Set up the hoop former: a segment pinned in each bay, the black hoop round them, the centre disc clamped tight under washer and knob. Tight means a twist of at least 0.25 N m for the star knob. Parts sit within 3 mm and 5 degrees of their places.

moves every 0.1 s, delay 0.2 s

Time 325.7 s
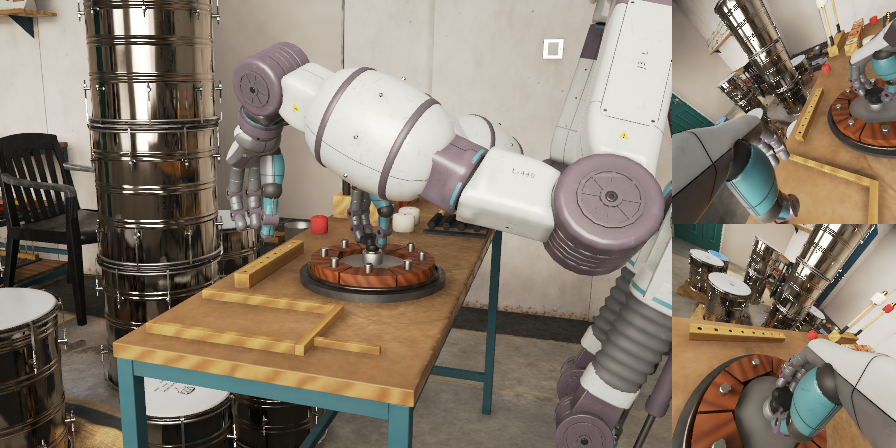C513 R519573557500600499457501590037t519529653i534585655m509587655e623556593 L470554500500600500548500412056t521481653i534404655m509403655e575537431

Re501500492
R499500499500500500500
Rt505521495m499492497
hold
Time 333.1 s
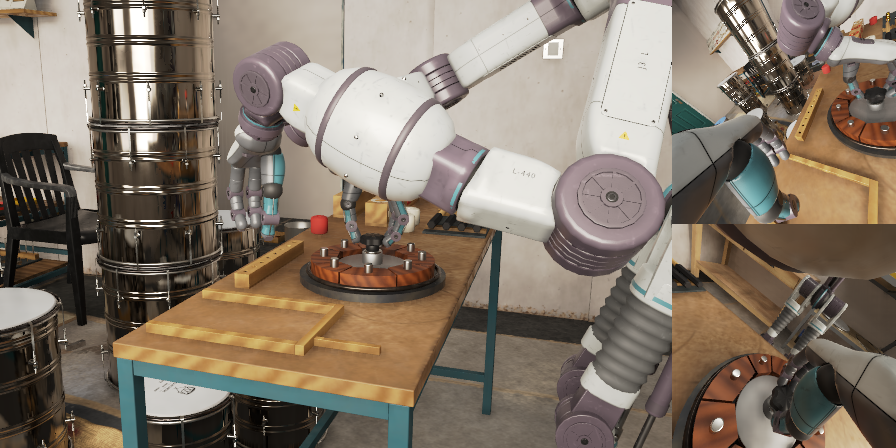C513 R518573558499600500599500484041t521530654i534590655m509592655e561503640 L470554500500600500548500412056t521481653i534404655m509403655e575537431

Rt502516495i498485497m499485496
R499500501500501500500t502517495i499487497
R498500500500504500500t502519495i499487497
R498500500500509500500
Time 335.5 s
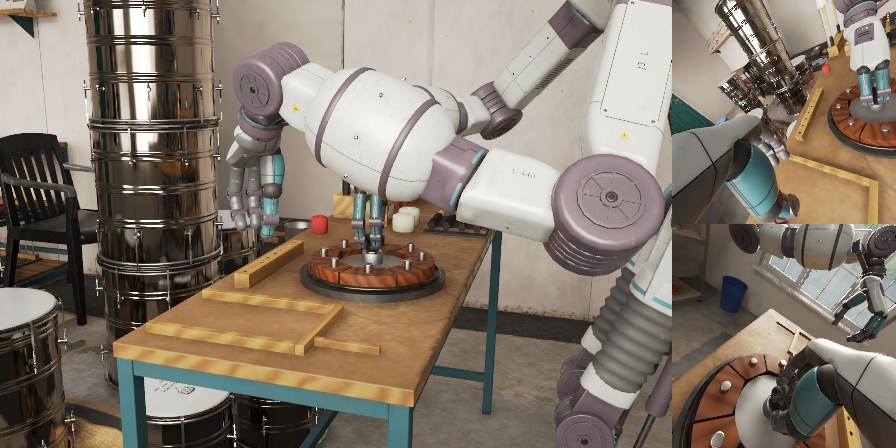C513 R520573558501600500464501407037t522530653i535587654m509588654e601519666 L470554500500600500548500412056t521481653i534404655m509403655e575537431

R499500500500529501500
R499500499500529501500
R499500499500529501500
R500500499501528501500t499520495i497488498m500491498
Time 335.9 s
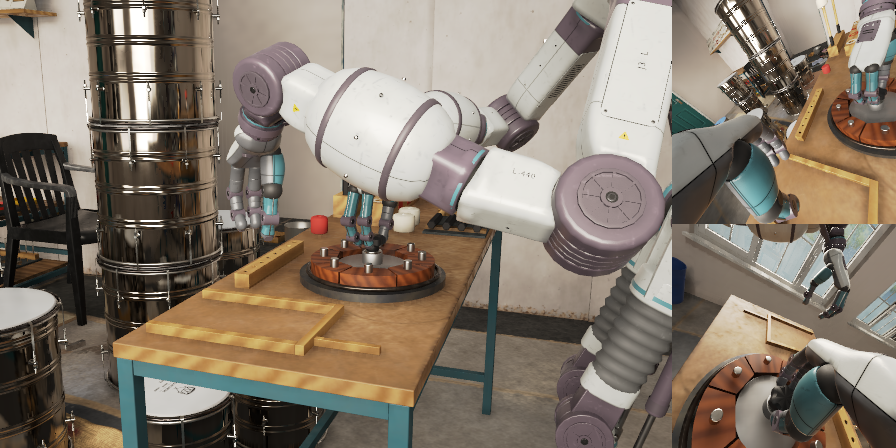C513 R520573558501600500429500430037t523530653i535587654m509588654e611526663 L470554500500600500548500412056t521481653i534404655m509403655e575537431

R500500499501528501500
R499500499501529501500
R499500499501529500500
R499500499501529500500e509521466
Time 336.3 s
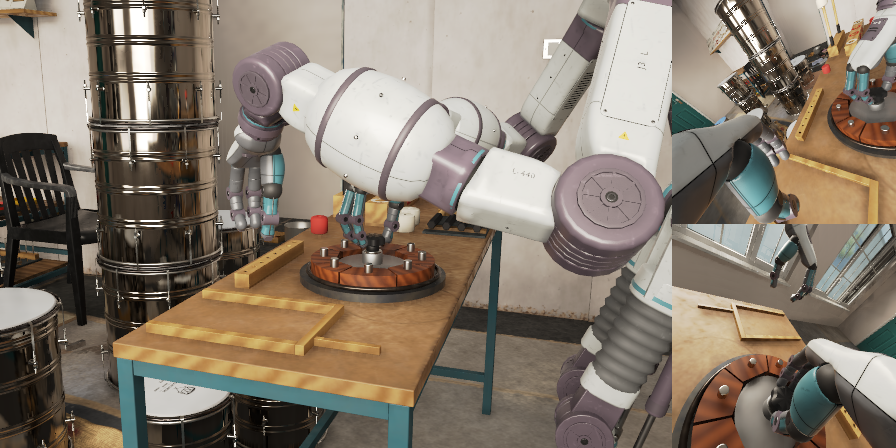C513 R520573558500600499407500464037t521529653i534586655m509587655e619537654 L470554500500600500548500412056t521481653i534404655m509403655e575537431

R499500499501529500500
R499500499501529500500
R499500499501529500500
R499500499502528500500
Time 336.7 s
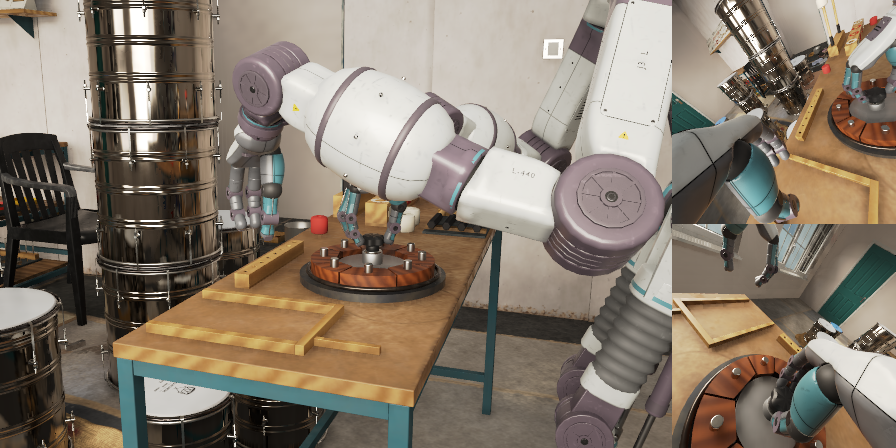C513 R520573557500600499400500505037t521529653i534586655m509587655e624546640 L470554500500600500548500412056t521481653i534404655m509403655e575537431

R499500499502528500500e497512460
R499500499501529500500e494510460
R499500499501529499500
R499500499501528499500
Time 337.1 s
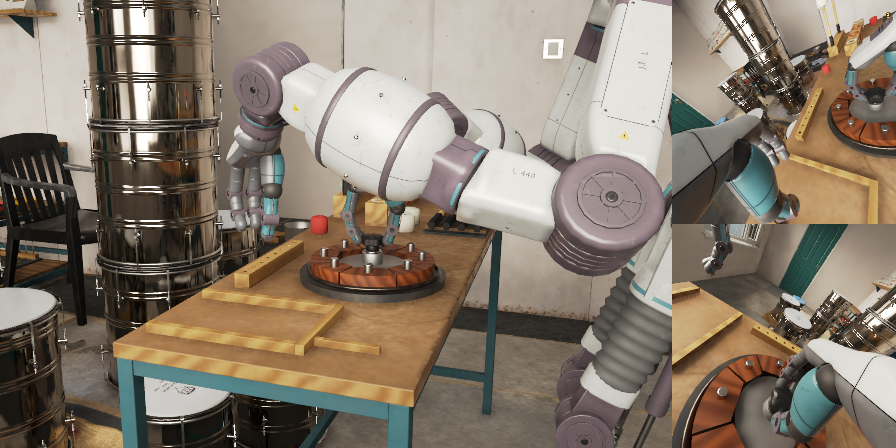C513 R519573557499600499411500545037t520528653i534586655m509587655e625553623 L470554500500600500548500412056t521481653i534404655m509403655e575537431

R498500499502528499500t503522495i498491498
R498500499502528499500
R499500499501526499500e490501464
R498500499501522500500e497501459
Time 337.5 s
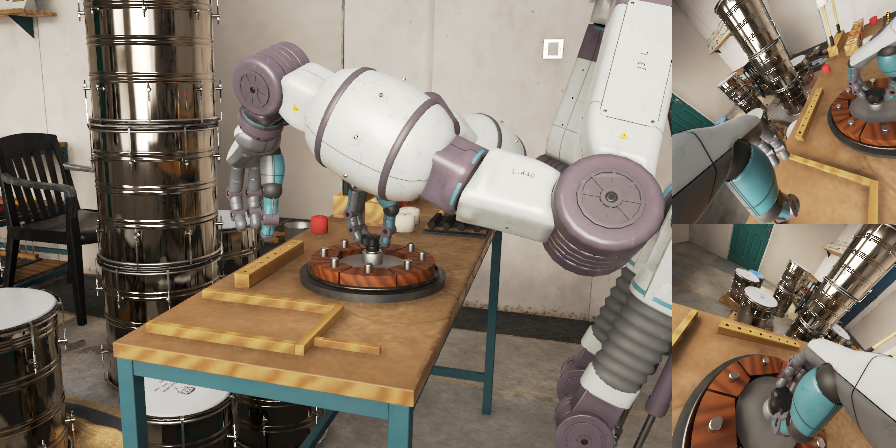C513 R519573557500600499436500577037t519528653i534585655m508587655e624556606 L470554500500600500548500412056t521481653i534404655m509403655e575537431

R499500499501517499500e505502456
R499500499501512499500e507501460
Re504500478
Rt505523494m501492497
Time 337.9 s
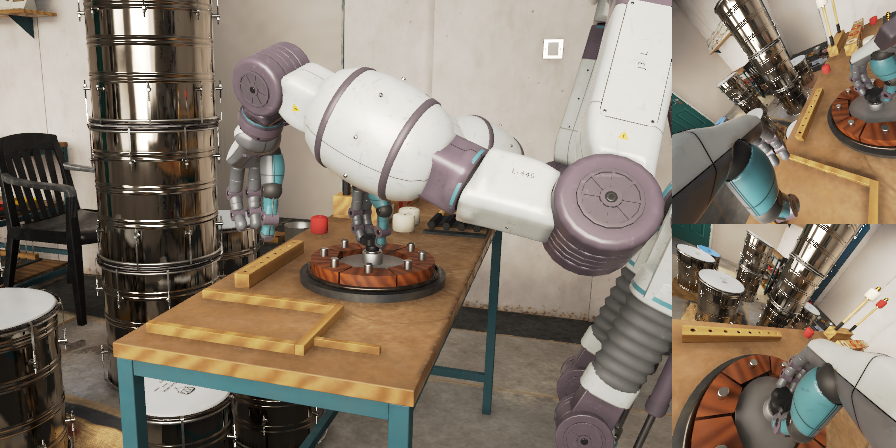C513 R519573557500600499462501592037t519528653i533585655m508587655e623557589 L470554500500600500548500412056t521481653i534404655m509403655e575537431

R499500499500500500500
hold
R499500499
Rt504517496i499493498m500494498
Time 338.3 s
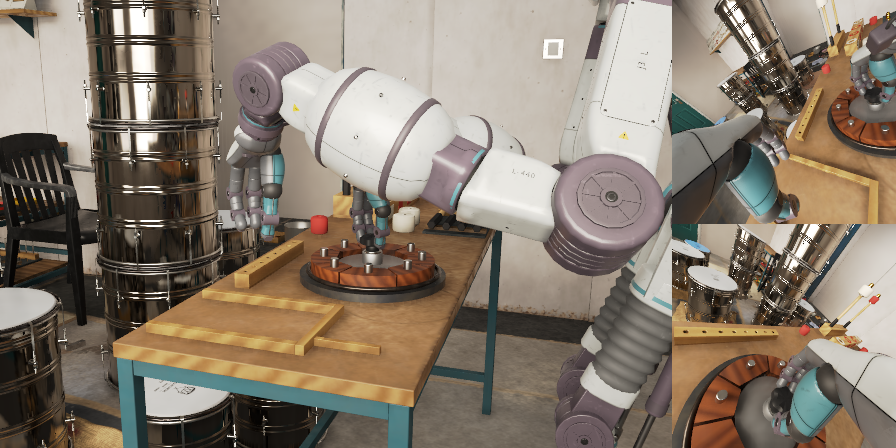C513 R519573557500600500465500594037t519529653i533586655m509587655e625557583 L470554500500600500548500412056t521481653i534404655m509403655e575537431

Rt501505499i500497499m500498499
Rt500499500i499500500m499500500
Ri500501500m500501500
Rt500499500
Ri500501500m501501500
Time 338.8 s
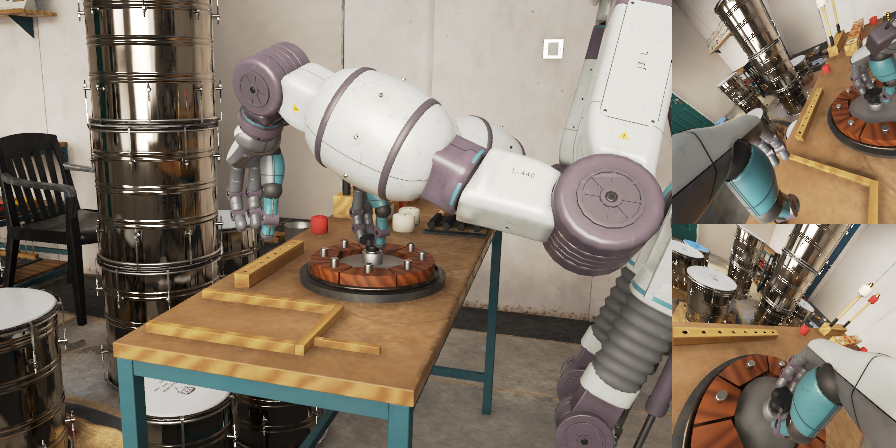C513 R519573557500600500465500594040t519527653i533586655m508588655e625557583 L470554500500600500548500412056t521481653i534404655m509403655e575537431

Rt500498500i500503500m500503500
Rt501497500m500503500
Rm500503500
Rt501500500i500502500m500500499
Rt501500500i500503500m500501500
Rt501497500i500505500m500503500
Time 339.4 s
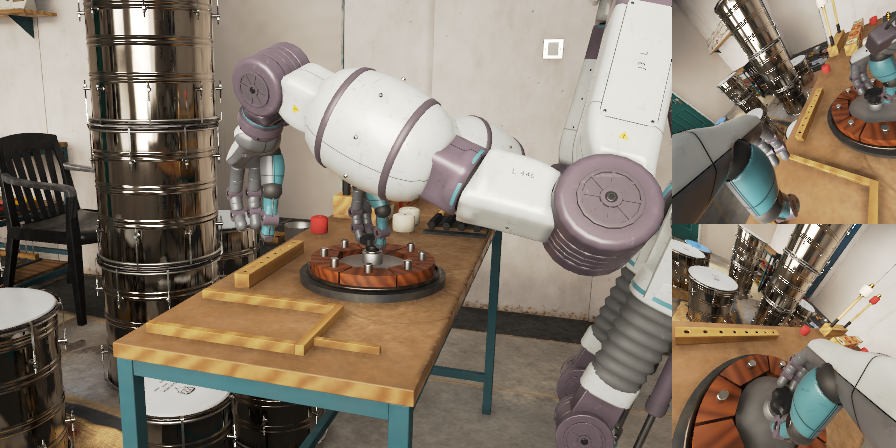C513 R519573557500600500465500594047t520524653i534590655m509592655e624557583 L470554500500600500548500412056t521481653i534404655m509403655e575537431

hold
Rt501497500
hold
Rt501496500i500503500m500504500
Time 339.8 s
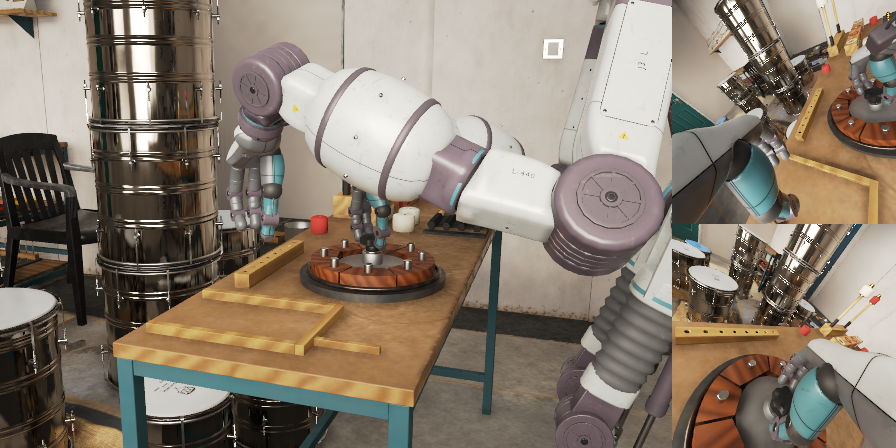C513 R519573557500600500465500594053t521521653i534595655m509595655e624557583 L470554500500600500548500412056t521481653i534404655m509403655e575537431

Ri500504500
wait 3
R500499500500499500500
R500499500500494500500e496500516
R500500500500489500500e494500531
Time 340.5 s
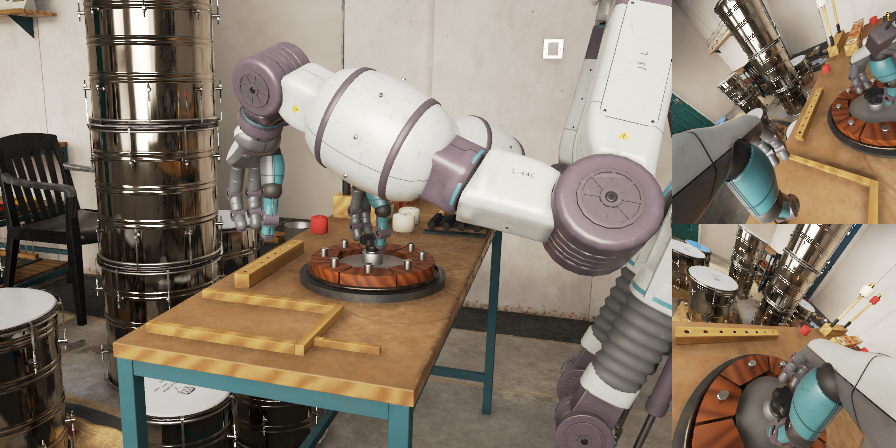C513 R519573557500600500465500594061t521518653i534599655m509599655e624557583 L470554500500600500548500412056t521481653i534404655m509403655e575537431

R500501501500481500500e498500539
R501500501500474500500e505500540
R501500501499468500500e509498546
R501500501499464500500e509496552
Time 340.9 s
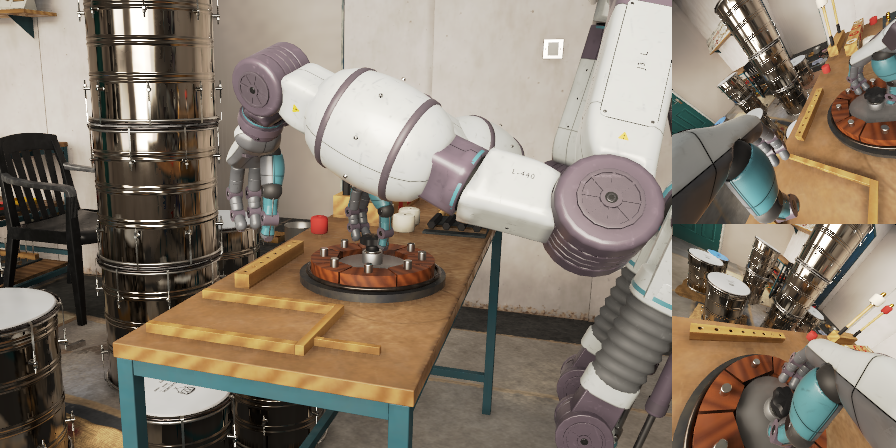C513 R519573557500600500451500587061t522517653i534599655m509599655e623557593 L470554500500600500548500412056t521481653i534404655m509403655e575537431

R501499501499462500500e508493555
R502500501499461500500e511492549
R501499501498461500500e510490548
R500500501498461500500e503485551
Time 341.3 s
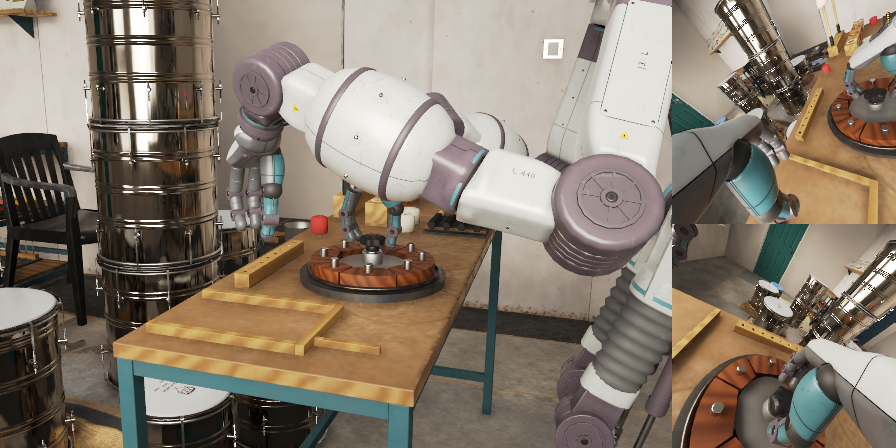C513 R519573557500600501416500554061t522517653i534599655m509599655e626555613 L470554500500600500548500412056t521481653i534404655m509403655e575537431

R500500501498461500500e496480555
R500499501498461500500e492476554
R500499502498462500500e488473552
R500499502498462500500
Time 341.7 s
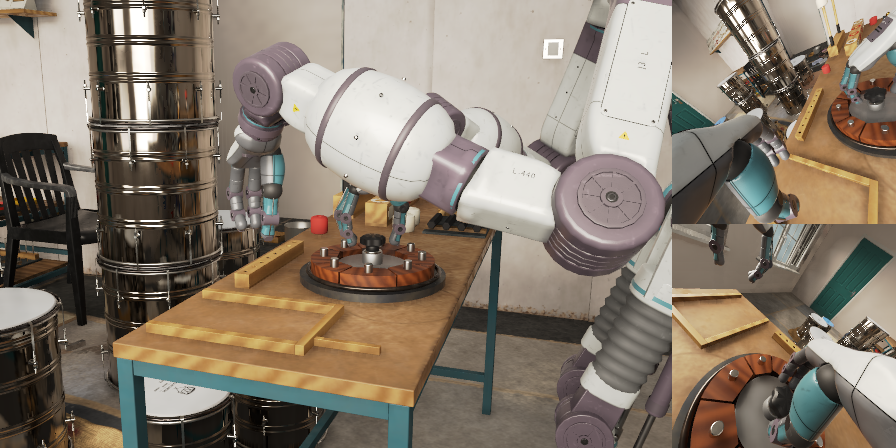C513 R519573557500600501400500501061t522517653i534599655m509599655e627549633 L470554500500600500548500412056t521481653i534404655m509403655e575537431

R500500502498461500500
R499499502498461499500
R498500502498461499500
R498499501498462499500
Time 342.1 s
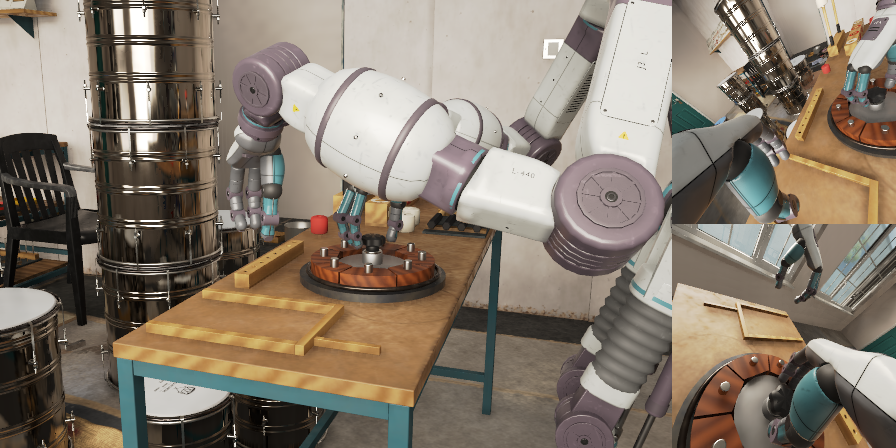C513 R520573558499600501414500448061t522517653i534599655m509599655e620538653 L470554500500600500548500412056t521481653i534404655m509403655e575537431

R499500501499462499500
R499499501499461499500
R498499501499461499500
R498499500499461499500
